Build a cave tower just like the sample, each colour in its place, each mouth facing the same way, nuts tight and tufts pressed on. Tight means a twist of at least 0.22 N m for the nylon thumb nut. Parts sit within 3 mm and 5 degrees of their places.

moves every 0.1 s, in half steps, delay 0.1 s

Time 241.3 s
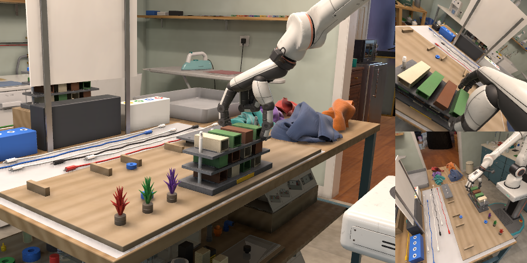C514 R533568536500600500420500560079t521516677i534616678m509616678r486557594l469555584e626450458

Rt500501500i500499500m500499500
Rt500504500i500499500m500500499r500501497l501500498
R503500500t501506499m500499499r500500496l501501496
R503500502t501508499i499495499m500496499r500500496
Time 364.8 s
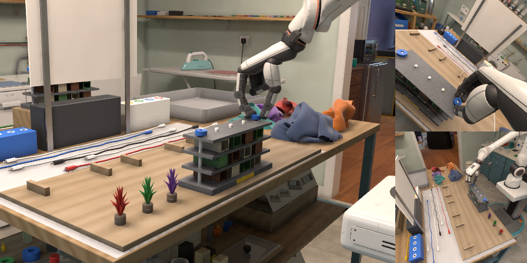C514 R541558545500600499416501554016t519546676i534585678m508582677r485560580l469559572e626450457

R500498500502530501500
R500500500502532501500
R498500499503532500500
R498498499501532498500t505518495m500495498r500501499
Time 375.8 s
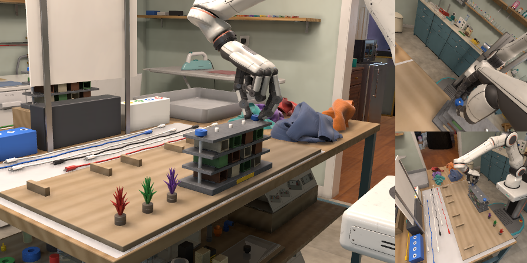C514 R541558545504600498588496453016t514547676i534583677m509585677r485561579l469559572e583466495

R508504503498540499500i497488496m499489495
R509504502499540502500
R508504499499536502500
R507504498498524499500
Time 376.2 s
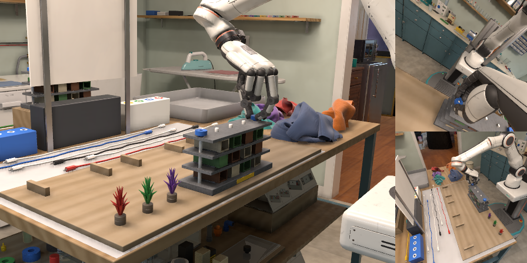C514 R541558546503600498572496430015t521547676i534583677m508585677r485561579l469559572e584467499

hold
hold
Rt512524492i498492497m500490496
Rt504508498i499497499m500497499
Rt500499500i500501500m500501500
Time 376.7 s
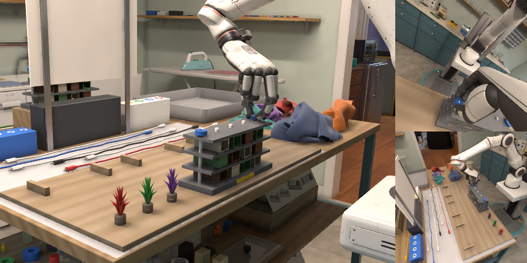C514 R541558546503600497568496426016t519547676i534582677m508586677r485561579l469559572e584467499

Rt501499500i500502500m500501500
Rt502499500i500503500m500502500
Rt502499500i500503500m500503500
Rt502495500i500506500m500506500r500499502l500499502
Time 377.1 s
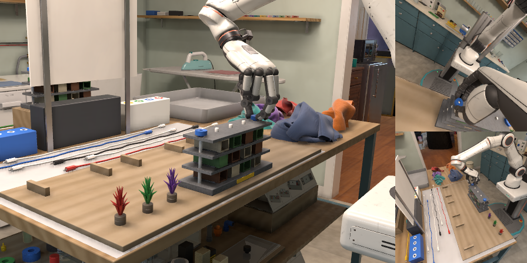C514 R541558546503600497567496426021t518544676i534585677m508588677r485561579l469559572e584467499

Rt503493500i500508500m501506500
Rt504492501i500506501r500497508l501497507
Rt505493501r500498506l501499504
Rt504493502i500501501m501500501l501498507
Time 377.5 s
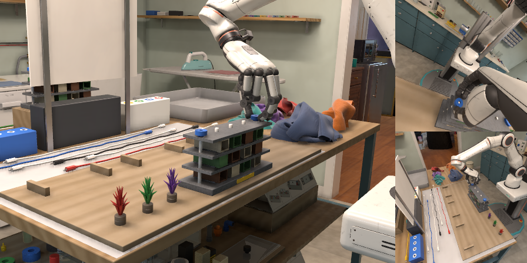C514 R541558545503600497566496425032t520540676i534593678m508594677r486558586l469557578e584467499

Rt504494501i500501500r501498505l501499506
hold
Rt503495501r500500503
Rt502496502r500501502l501500501
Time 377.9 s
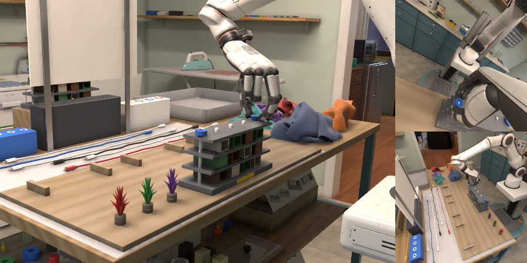C514 R541558545503600497566496425034t522538676i534594678m509594678r486556591l470556584e584467499

R502504501500498500500r500501502
R500502497501488498500r500500502l500500501
R498500493502476497500t501495501
R498498493501458498500
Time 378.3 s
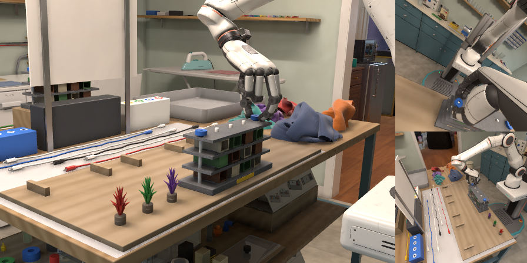C514 R541558545504600499573496432036t525537677i534594678m509594678r486557593l470555585e583467498

R501500496498442499500t498497500
R501500498498436499500t498499500
R501500498497438500500t497501500
R501500498497450500500t497501500
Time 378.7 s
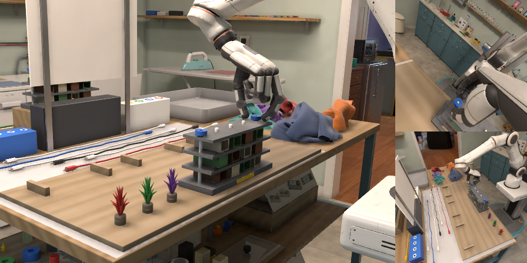C514 R541558545504600499596496471037t523536677i534594678m509594678r486557594l470556585e584464491

R500500500498468499500t497501500
R500504500500482497500t497502500
R503506500
R504508498t498501499
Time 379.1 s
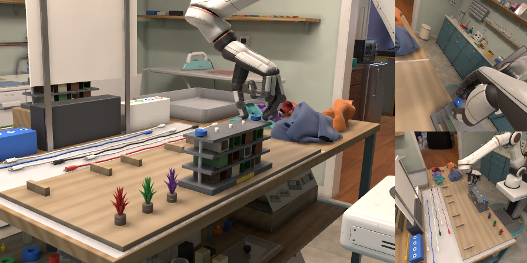C514 R541558545504600500599496487035t522537677i534594678m509594678r486557594l470556585e584462489

Rt499508499i500495500m500494500
Rt500513499i500490500m500488499
Rt500513500i500489501m500488500
R504506498t500512500i500495500m500499500
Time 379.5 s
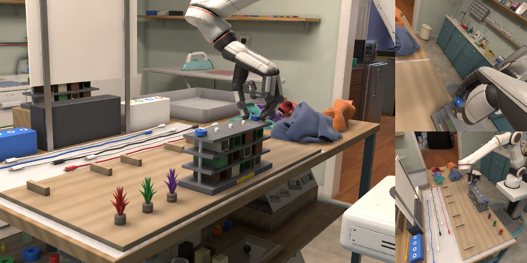C514 R540558545504600500599496487021t522544677i534586679m510586679r486557594l470556585e584462488

Rt500503499i499499499m499498499
Rt500507497i499497498m499496498r500501498l501500498
Rt500510496i499494498m499493497r500500496l501500496
Rt501512496m500493497r500500496
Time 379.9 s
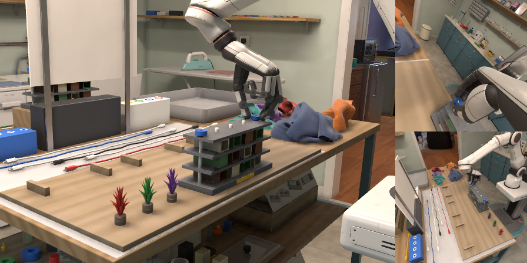C514 R540558545504600500599496487020t521545677i534586678m509585678r486557591l470556583e584463488

Rt501513496i499494498r500500496l501501496
Rt501512497r500500496l501501496
Rr499500496
Rr499501496l500501497
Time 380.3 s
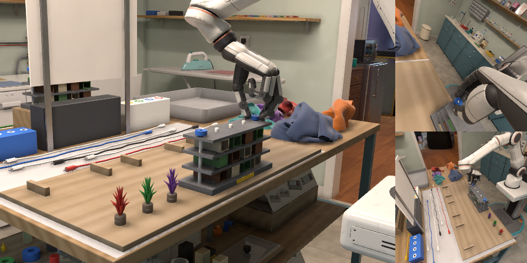C514 R541558545504600500599496487019t521545676i534586678m509585678r486557586l470557578e584463488

Rr500501496l500501497
Rt501520494i498490497m499490496r500501497l500501497
Rt503530490i497485495m499485494r500502498
R503506500498502499500t503531489m499485493r499502498l500501498
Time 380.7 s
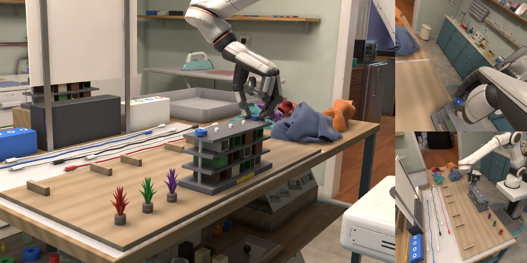C514 R541558545504600500599496487018t521546676i534585678m509584678r486558582l470558574e584463488

Rt503531489
R504506498498510499500r499502498
R504506498498526499500l500501499
R504506498498536499500
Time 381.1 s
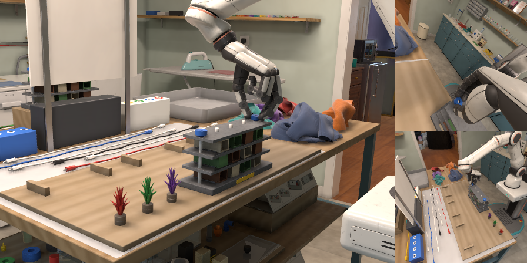C514 R541558545504600500597496478017t519546676i533584678m509584678r485560580l469559573e584463490

R504506498498538499500
R504506498498538499500t508531489m499484493
R504506498498538499500
R504506495497538500500
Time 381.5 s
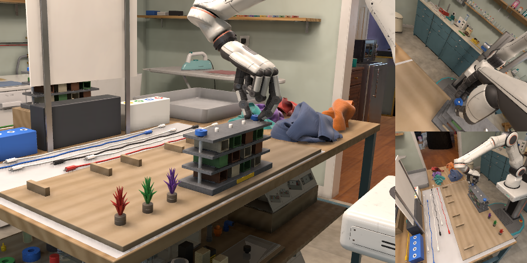C514 R541558546504600499588496453017t515546676i533582677m509586678r485561580l469560573e582466495

R504504495497540500500t513531489m499482492
R504504495498540499500
R504504495498538499500
R504504495497530500500t516530490m499482492
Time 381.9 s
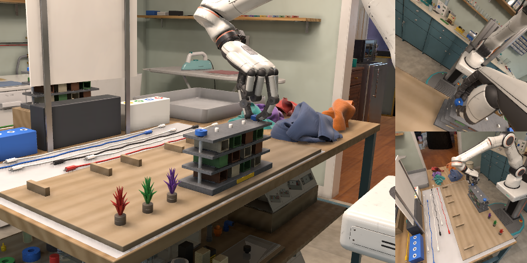C514 R541558546504600497572496431014t513548675i534581677m509585678r485561580l469560573e583467499

R502504494497518500500
Rt519530490
Rt520530489
R502504494500502500500
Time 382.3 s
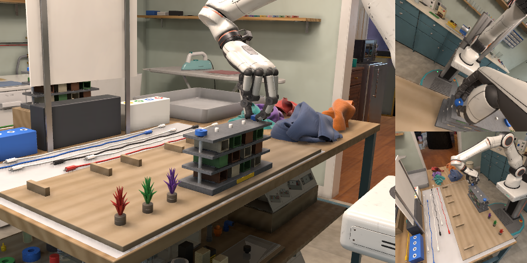C514 R541558546503600497567496426014t512548675i534580677m509585678r485561580l469560573e584467499

Rt521531489
hold
Rt511516496i498495498m499490496
Rt499500500i500499500m500499500
Rt499499500i500501500m500501500
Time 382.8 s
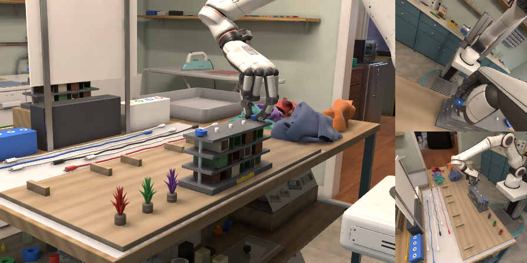C514 R541558546503600497568496426015t513546675i534580677m509586678r485561580l469560573e584467499

Rt500499500i500502500m500502500
Rt501499500i500503500m500502500
Rt500498500i500503500m500503500
Rt504492500i500510500m500507499r500499502l501497503
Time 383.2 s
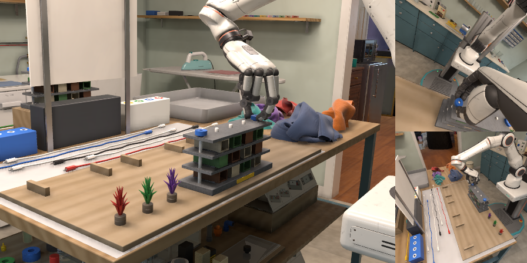C514 R541558545503600497567496426020t513545675i534584677m509589679r485561580l469560573e584467499

Rt507491501i500512501r500497509l500498504
Rt509491502i499509501r500499507l501497508
Rt510492502i500502501r500499504l501499505
Rt509493502i500499500r500500503
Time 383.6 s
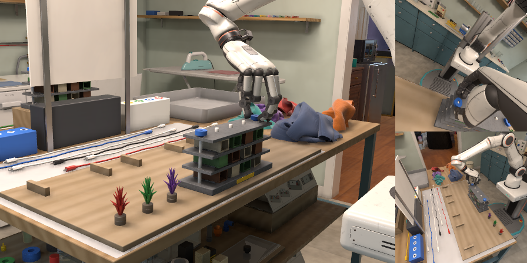C514 R541558545503600497567496426034t518540675i534595678m509595678r486558587l469556580e584467499

R503504502t509493502i500499500r500500503l501500502
Rt509492502r500500503l501500502
Rr500500503l500500502
Rt509492502r500500503l500500502
R503496502t509488502i500503500m500503500r500499502
